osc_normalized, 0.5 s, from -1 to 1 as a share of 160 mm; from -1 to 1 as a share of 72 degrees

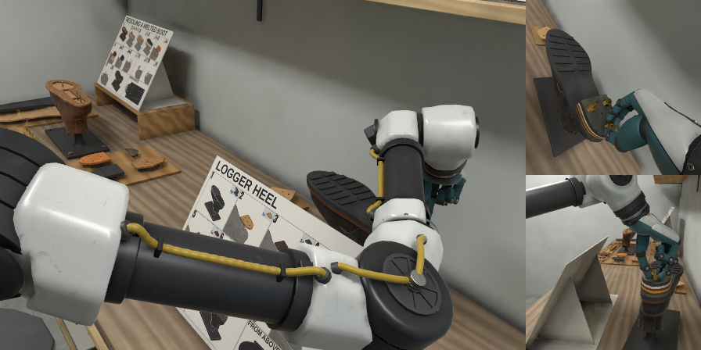R 462 -639 237, -1 -1 -100, 94 -34 -1, 10, tips 16 34 123, 23 60 125, 6 59 125, -10 41 58, -21 39 53. Base. Camera -267 -396 658, 90 4 -44, 7 -100 4

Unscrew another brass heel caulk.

[0.007, 0.002, 0.004, -0.001, -0.003, 0.029, 1.00, 0.002, -0.028, 0.013, 0.005, 0.018, 0.004, 0.000, 0.008, 0.007, -0.006, 0.005, -0.002, -0.002, 0.005, -0.006, 0.000, 0.000, 0.000]
